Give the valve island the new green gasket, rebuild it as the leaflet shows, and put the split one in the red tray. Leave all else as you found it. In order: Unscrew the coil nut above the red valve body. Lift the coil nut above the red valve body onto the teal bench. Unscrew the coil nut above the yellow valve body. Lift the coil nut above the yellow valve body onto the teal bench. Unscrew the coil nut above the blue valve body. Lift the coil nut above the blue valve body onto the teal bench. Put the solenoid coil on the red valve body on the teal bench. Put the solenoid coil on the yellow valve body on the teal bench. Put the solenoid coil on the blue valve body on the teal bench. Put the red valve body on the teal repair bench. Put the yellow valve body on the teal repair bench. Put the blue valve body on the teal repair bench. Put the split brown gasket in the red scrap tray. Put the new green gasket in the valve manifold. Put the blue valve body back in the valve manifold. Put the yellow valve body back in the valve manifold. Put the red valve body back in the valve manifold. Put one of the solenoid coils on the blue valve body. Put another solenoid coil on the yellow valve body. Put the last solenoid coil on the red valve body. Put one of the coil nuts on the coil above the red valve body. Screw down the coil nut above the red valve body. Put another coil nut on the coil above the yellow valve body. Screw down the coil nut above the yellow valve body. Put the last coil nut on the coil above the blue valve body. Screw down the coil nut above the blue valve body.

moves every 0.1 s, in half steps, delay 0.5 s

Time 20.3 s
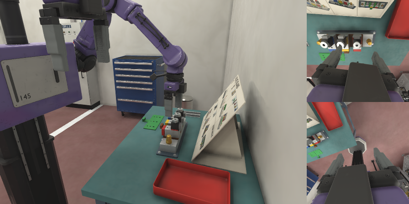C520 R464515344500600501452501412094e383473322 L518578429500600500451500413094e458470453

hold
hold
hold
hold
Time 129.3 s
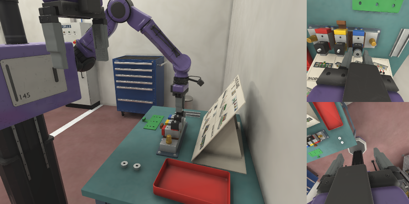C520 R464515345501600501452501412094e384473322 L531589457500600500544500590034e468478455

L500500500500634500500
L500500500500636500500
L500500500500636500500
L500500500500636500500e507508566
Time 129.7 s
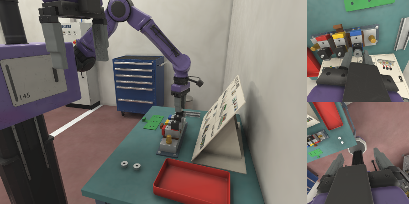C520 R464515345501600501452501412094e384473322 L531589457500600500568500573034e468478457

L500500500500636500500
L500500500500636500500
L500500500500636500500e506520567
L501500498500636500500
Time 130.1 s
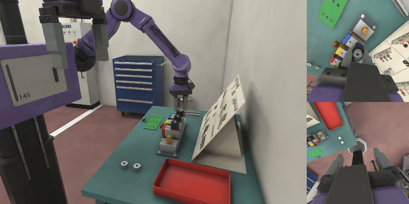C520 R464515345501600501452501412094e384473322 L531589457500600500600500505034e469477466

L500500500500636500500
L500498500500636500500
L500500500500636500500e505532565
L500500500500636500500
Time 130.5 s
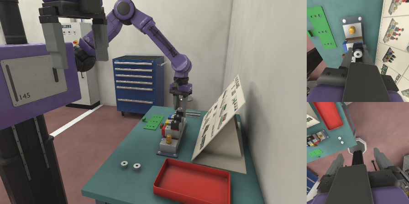C520 R464515345501600501452501412094e384473322 L530589457500600500567500426034e471479479

L500500500500636500500
L500500500500636500500e504542558
L500500500500636500500
L500500500500636500500
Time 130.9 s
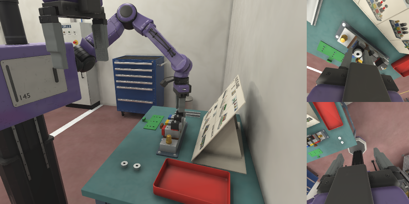C520 R464515345501600501452501412094e384473322 L530589457500600500505500400034e471483487

L500500500500636500500e502546542
L500500500500636500500
L500500500500636500500
L502500501500636500500
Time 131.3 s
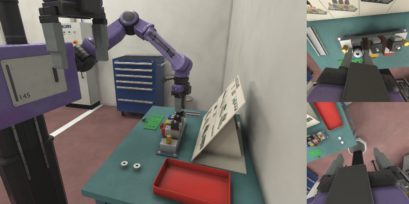C520 R464514345501600501452501412094e384473322 L530589457500600500426499433034e472491500

L502500501500636500500e499540530
L500500500500636500500
L500500500498636499500
L500498500498636499500
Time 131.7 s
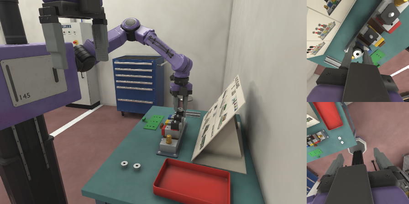C520 R464515345501600501452501412094e384473322 L530589458499600500400499505034e473498506

L500500500500636500500
L500498500500636500500
L498500499500636500500e499528513
L498500499500636500500
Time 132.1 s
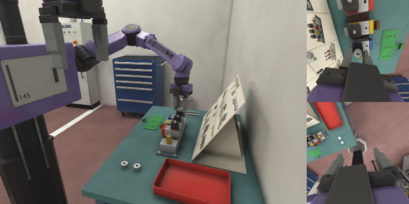C520 R464514345501600501452501412094e384473322 L531589458499600500433499574034e473504510

L498502499500636500500
L500500500498630499500
L500500500498594499500
hold
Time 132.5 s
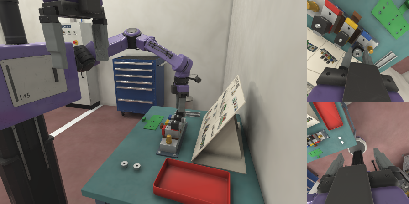C520 R464514345501600501452501412094e384473322 L531589458499600501495499600034e473507512

L500500500500518500500
hold
hold
hold
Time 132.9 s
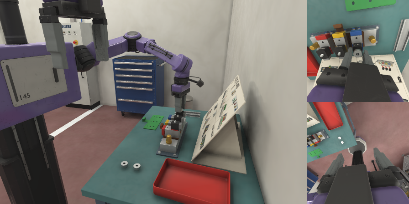C520 R464515345501600501452501412094e384473322 L531589457500600500570500571034e473512514

L500498500500500500493
hold
L498498499500500500493
hold
L500500500
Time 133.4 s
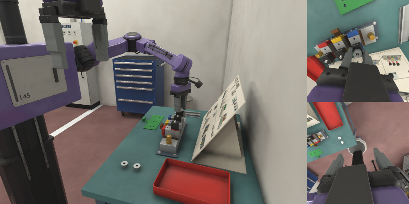C520 R464515345501600501452501412094e384473322 L531589457500600500576500565034e473512514

hold
L500500500500500500493
L500500500500500500504
hold
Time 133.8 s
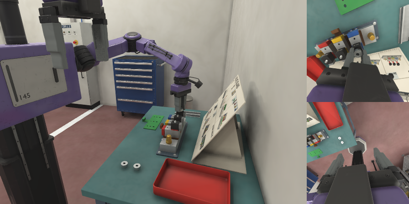C520 R464515345501600501452501412094e384473322 L531589457500600500576500565025e473512514

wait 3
L500498500500484500500
L500496500500464500500
L500496500500426500500e500494500
L500496500500394500500
L500496500500372500500
L500496500500362500500
L500496500500360500500
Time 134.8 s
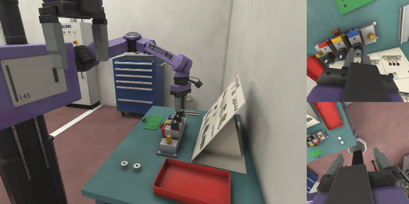C520 R464515345501600501452501412094e384473322 L531589457500600500575500567025e473512514

L500496500500358500500e500474488
L500496500500358500500
L500496500500358500500
L500496500500358500500e499468481
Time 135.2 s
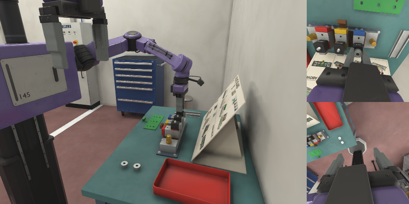C520 R464514345501600501452501412094e384472322 L531589457500600500532500595025e473510513

L500496500500358500500
L500496500500358500500
L500496500500356500500e499460469
L499496502502356501500
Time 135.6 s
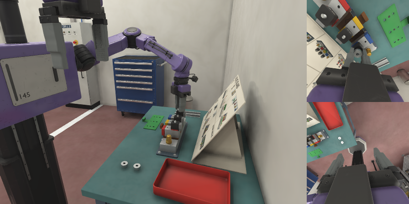C520 R464515345501600501452501412094e384473322 L531589458500600500453500588025e473506512

L499496502502358501500
L499496502502358501500e498454458
L497496501500358500500
L497496501500358500500
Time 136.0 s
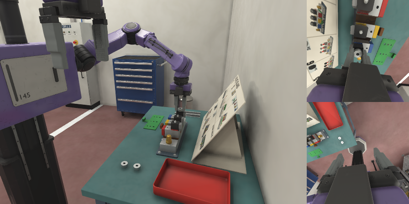C520 R464515345501600501452501412094e384473322 L530589458500600499401500517025e473498507

L497496501500358500500e496458445
L497496501500358500500
L497498501500358500500
L497498501500358500500e495468435
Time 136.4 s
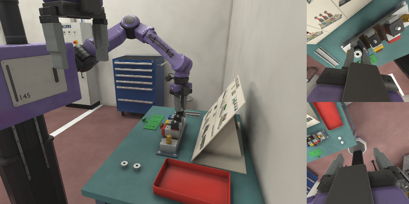C520 R464515345501600501452501412094e384473322 L530589457500600500415500447025e472492502

L497498501500358500500
L497498501500358500500
L499498502502358501500
L499496502502358501500e494482433
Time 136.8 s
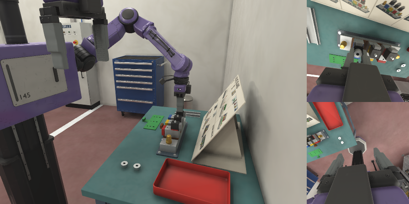C520 R464515345501600501452501412094e384473322 L530589457501600499490499400025e471484490

L499496502502358501500
L499496502500358500500
L499496502500358500500
L500496500502358501500
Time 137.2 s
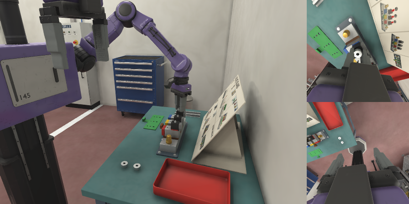C520 R464515345501600501452501412094e384473322 L530589457501600500566499425025e470479479

L500496500502358501500e493500434
L500498500502360501500
L500498500502366501500e492508429
L500498500501404498500
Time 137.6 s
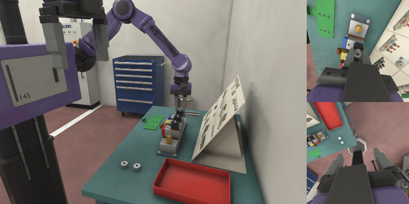C520 R464515345501600501452501412094e384473322 L531589457500600500599500487025e470478471

L500498500503448499500
hold
hold
hold
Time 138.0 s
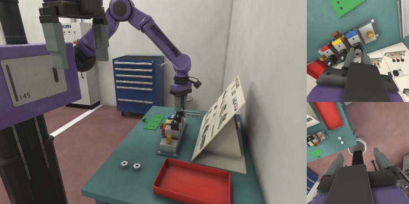C520 R464514345501600501452501412094e384473322 L531589457500600500571500571025e468478458

L500498500500500500500
hold
hold
L499500502
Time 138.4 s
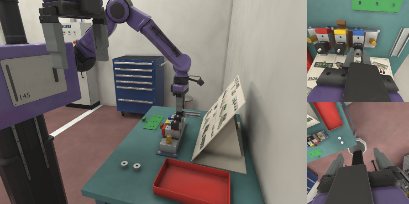C520 R464515345501600501452501412094e384473322 L531589457500600500544500590025e468478453

L499500502500500500514
L499500502500500500509
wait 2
L500500500500524500500
L500500500500564500500
L500500500500604500500
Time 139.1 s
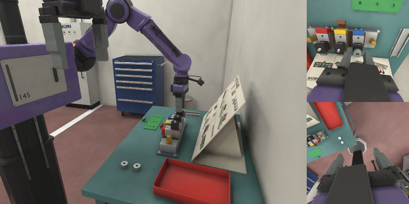C520 R464515345501600501452501412094e384473322 L531589457500600500544500590034e468478453

L500500500500626500500
L500500500498634499500
L500500500498636499500
L500498500500636500500
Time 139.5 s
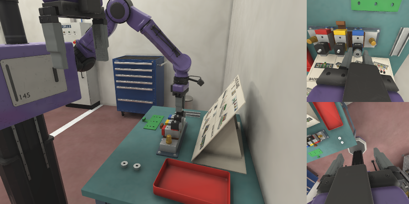C520 R464515345501600501452501412094e384473322 L531589458500600500550500587034e468478454

L500500500500636500500
L498500499500636500500e507506566
L500500500500636500500
L500500500500636500500
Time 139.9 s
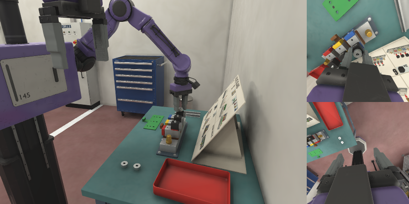C520 R464515345501600501452501412094e384473322 L531589457500600500597500525034e469477463

L500500500500636500500
L501498498500636500500e506522567
L501498498500636500500
L500500500500636500500
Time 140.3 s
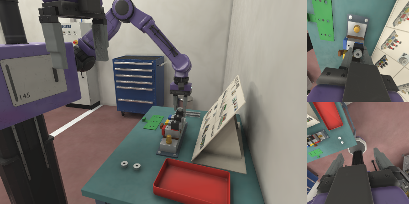C520 R464515345501600501452501412094e384473322 L530589457500600500590500457034e470478470

L500500500500636500500
L500500500500636500500e506536563
L502500501500636500500
L502500501500636500500
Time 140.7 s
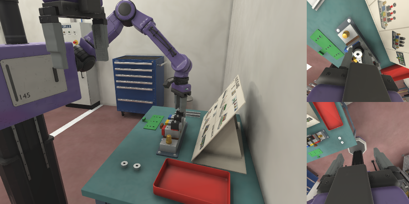C520 R464515345501600501452501412094e384473322 L530589457500600500533500406034e471480481

L500500500500636500500e502544554
L500500500500636500500
L497498501500636500500
L499498502500636500500
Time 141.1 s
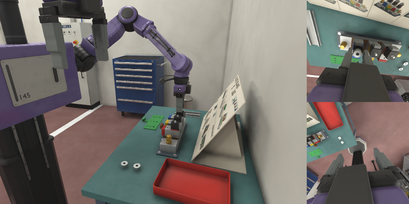C520 R464514345501600501452501412094e384473322 L530589457500600500448500415034e472487494

L500498500500636500500e500544537
L500500500500636500500
L500500500500636500500
L500500500500636500500
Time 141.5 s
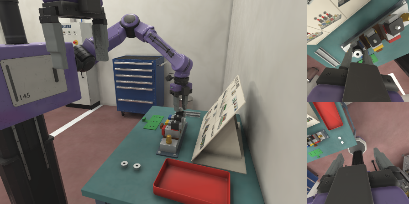C520 R464515345501600501452501412094e384473322 L530589458500600500403499476034e473494503

L500500500500636500500
L500500500498636499500
L500500500498636499500e500534521
L500500500500636500500
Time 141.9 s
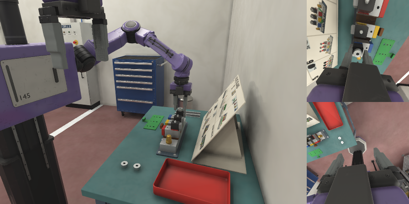C520 R464515345501600501452501412094e384473322 L531589458499600500415499552034e473501508

L500500500500636500500
L500500500500636500500
L500500500500636500500
L500500500500612500500
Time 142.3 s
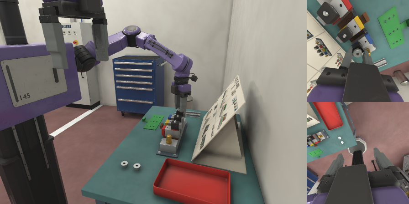C520 R464514345501600501452501412094e384473322 L531589458499600500467500594034e473504510

L499500502500572500500
hold
hold
hold
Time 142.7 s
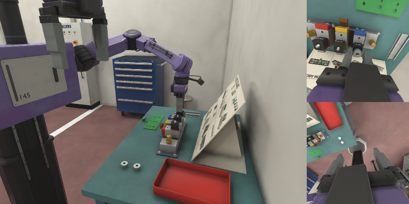C520 R464515345501600501452501412094e384473322 L531589457500600501543500590034e473509513

hold
L500500500500500500493
hold
L500500500500500500493
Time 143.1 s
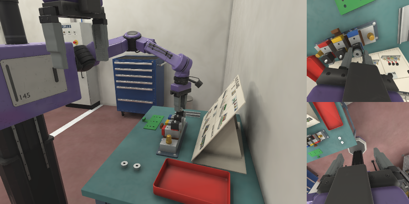C520 R464515345501600501452501412094e384473322 L531589457500600501576500565034e473511514

hold
L502500501500498500493
hold
hold
hold
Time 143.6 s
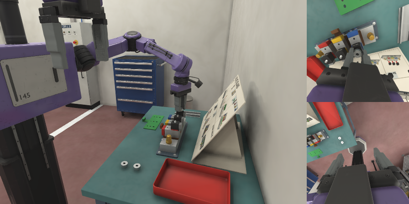C520 R464515345501600501452501412094e384473322 L531589457500600501576500565027e473511514

L502498501500486500500e499504502
L503496499500464500500
L502496501500428500500
L502496501500394500500
L502496501500370500500e499480493
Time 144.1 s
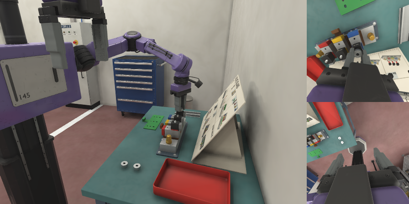C520 R464514345501600501452501412094e384473322 L531589457500600501575500566024e473511514

L500496500500360500500
L500496500501356498500
L500496500501356498500e501472487
L502496501500358500500
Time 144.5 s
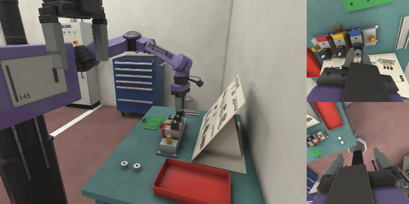C520 R464515345501600501452501412094e384473322 L531589457500600500557500582024e473511514

L502496501500358500500
L500496500500358500500
L500498500500358500500e499462474
L499498502502358501500
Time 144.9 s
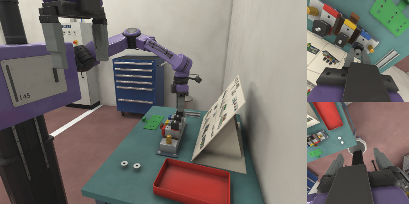C520 R464515345501600501452501412094e384473322 L531589458499600500482500598024e473507512

L499498502502358501500e499460469
L499498502502356501500
L499498502502356501500
L497498501500358500500e496454454
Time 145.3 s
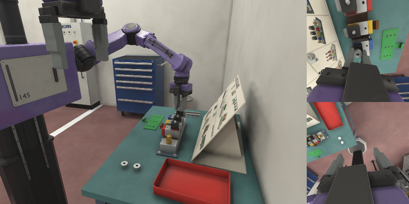C520 R464515345501600501452501412094e384473322 L530589458500600499411500545024e473500508

L497498501500358500500
L497498501502358501500
L497498501502358501500e496460442
L497498501500358500500
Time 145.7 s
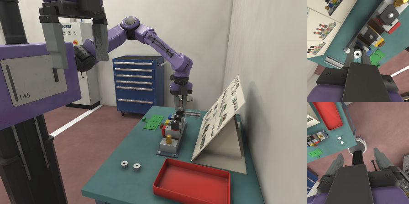C520 R464514345501600501452501412094e384473322 L530589457500600499403500475024e472495504

L497498501499358502500
L497498501499358502500
L498498499500358500500e494474433
L498498499500358500500
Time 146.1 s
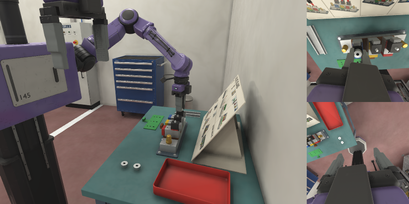C520 R464515345501600501452501412094e384473322 L530589457500600500452500412024e472487496

L498498499500358500500
L498498499500358500500
L498500499500358500500
L498500499500358500500e494494437
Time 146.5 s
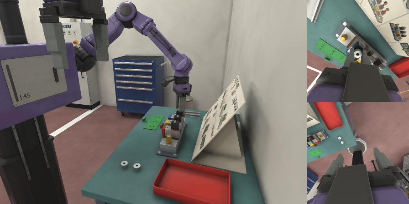C520 R464515345501600501452501412094e384473322 L530589457500600500531499405024e471481485

L498500499500358500500
L498500499500358500500
L498500499502358501500
L498500499502358501500
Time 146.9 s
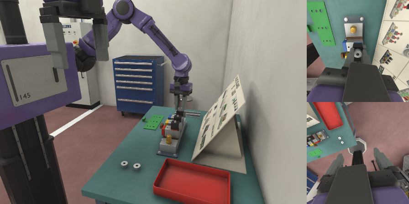C520 R464515345501600501452501412094e384473322 L531588457500600500591500458024e470478474

L498500499502366501500
L500498500500404500500
hold
hold
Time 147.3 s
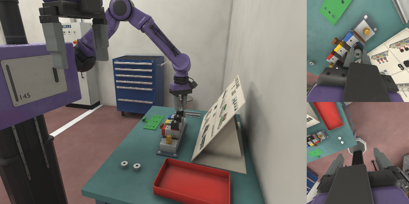C520 R464514345501600501452501412094e384473322 L531588457500600500593500538024e468477463

hold
hold
L500500500500500500500
hold
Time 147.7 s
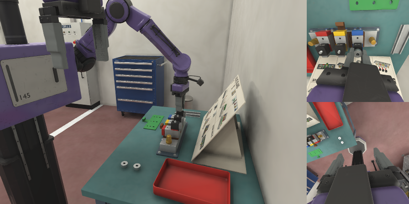C520 R464515345501600501452501412094e384473322 L531588457500600500548500588024e467478453

hold
L501500498500500500514
L500500500500500500510
hold
L498500499
L498500499500524500500
L500500500500564500500
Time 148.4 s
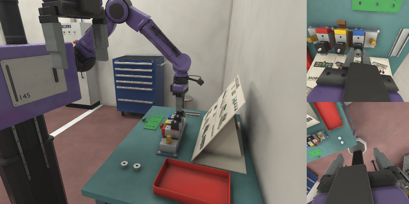C520 R464514345501600501452501412094e384473322 L531588457500600500544500590024e467478452

L500500500500604500500
L500500500500626500500
L500500500500634500500
L500500500500636500500
